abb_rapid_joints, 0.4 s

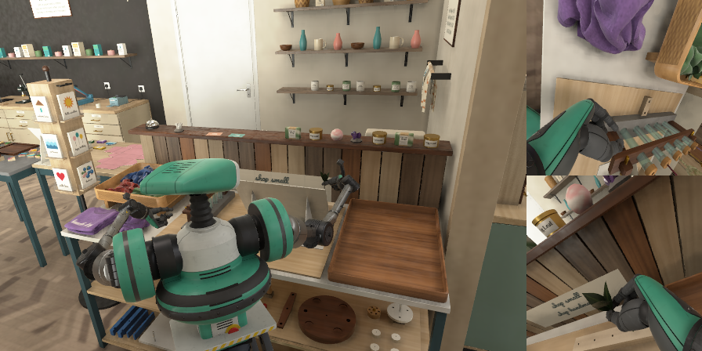R joints 42 46 40 54 57 -61 27, 564 -709 158, 77 47 -43, 48 -87 -10, 0, tips 15 39 124, 17 54 126, 6 44 70, -10 40 63, -21 39 57. L joints 72 26 -54 63 -90 58 -65, 701 35 117, 25 -96 -9, -24 -15 96, 7, tips 15 -31 125, 16 -62 125, 6 -44 74, -10 -40 66, -21 -39 59. Torso joints 205. Base. Camera -843 154 924, 86 -33 -40, -38 -92 -5
T_ROB_R: MoveAbsJ [41.5,46.2,39.9,53.9,56.8,-60.7,27.2], vmax, fine, tool0;
T_ROB_R: g_MoveTo 0.0;
T_ROB_R: Set_thumb [14.9,39.2,124.5];
T_ROB_R: Set_index [16.8,53.8,125.6];
T_ROB_R: Set_middle [6.1,44.1,70.3];
T_ROB_R: Set_ring [-10.0,40.2,62.7];
T_ROB_R: Set_little [-21.0,39.4,56.7];
T_ROB_L: MoveAbsJ [71.8,26.0,-53.6,62.7,-90.5,58.2,-64.6], vmax, fine, tool0;
T_ROB_L: g_MoveTo 6.7;
T_ROB_L: Set_thumb [14.8,-31.1,124.6];
T_ROB_L: Set_index [15.6,-61.8,125.4];
T_ROB_L: Set_middle [6.4,-43.7,74.2];
T_ROB_L: Set_ring [-10.2,-40.1,65.9];
T_ROB_L: Set_little [-21.1,-39.4,59.5];
Set_torso [204.8];
Set_base [0.0,0.0,0.0];

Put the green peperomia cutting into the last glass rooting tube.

T_ROB_R: MoveAbsJ [42.5,47.1,39.1,54.9,56.1,-61.9,29.2], vmax, fine, tool0;
T_ROB_R: Set_thumb [15.9,43.6,123.4];
T_ROB_R: Set_index [17.4,49.4,124.3];
T_ROB_R: Set_middle [6.0,44.1,70.2];
T_ROB_R: Set_ring [-10.1,40.3,62.4];
T_ROB_R: Set_little [-20.6,39.4,57.0];
T_ROB_L: g_MoveTo 6.8;
T_ROB_L: Set_thumb [15.1,-31.4,124.7];
T_ROB_L: Set_index [15.5,-61.8,125.6];
T_ROB_L: Set_middle [6.4,-43.6,74.2];
T_ROB_L: Set_ring [-10.3,-40.0,65.9];
T_ROB_L: Set_little [-20.8,-39.4,59.5];
Set_base [0.0,-0.1,0.0];
